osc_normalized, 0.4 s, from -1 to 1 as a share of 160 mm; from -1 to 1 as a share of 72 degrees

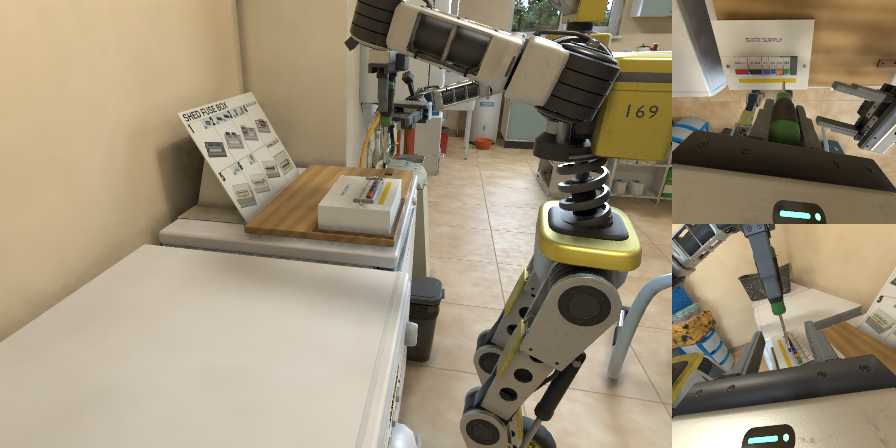R 404 -147 1077, 10 99 -8, 100 -10 0, 57. L 405 -66 1124, 0 0 -100, -7 -100 0, 29. Base. Camera 100 948 1277, 36 -85 -39, -92 -39 -1

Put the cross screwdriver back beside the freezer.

[-0.017, 0.184, 0.099, 0.006, 0.000, -0.008, 0.04, 0.002, -0.015, 0.000, 0.001, -0.001, -0.020, 0.65, 0.000, 0.000, 0.000]
